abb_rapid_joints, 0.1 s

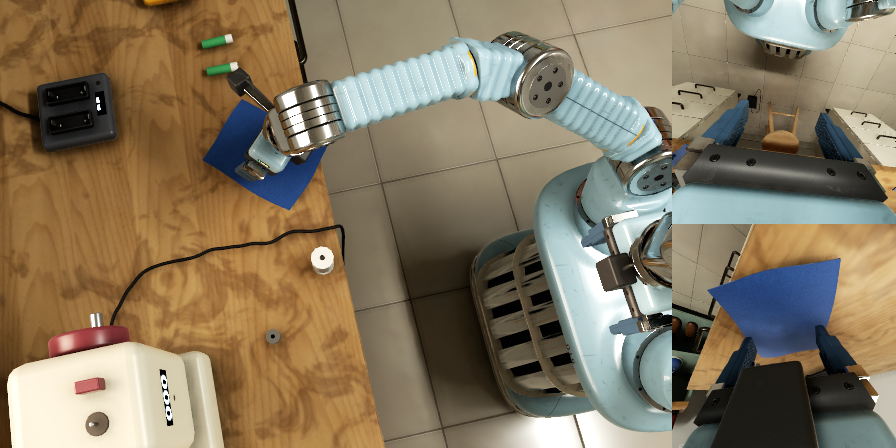R joints 3 41 26 44 -57 88 -127, 682 -300 24, 31 -28 -91, 67 74 0, 86. L joints -70 14 -21 69 -9 113 46, 312 20 180, 0 0 -100, 0 100 0, 94. Torso joints 247. Camera 647 85 920, -5 -26 -96, -98 21 -1
T_ROB_R: MoveAbsJ [2.5,41.0,26.5,44.2,-56.9,87.7,-127.3], vmax, fine, tool0;
T_ROB_R: g_MoveTo 86.0;
T_ROB_L: MoveAbsJ [-69.7,14.0,-21.2,68.8,-8.9,113.0,46.0], vmax, fine, tool0;
T_ROB_L: g_MoveTo 94.0;
Set_torso [247.2];

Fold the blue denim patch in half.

T_ROB_R: MoveAbsJ [2.6,40.8,26.4,45.0,-57.0,87.2,-126.5], vmax, fine, tool0;
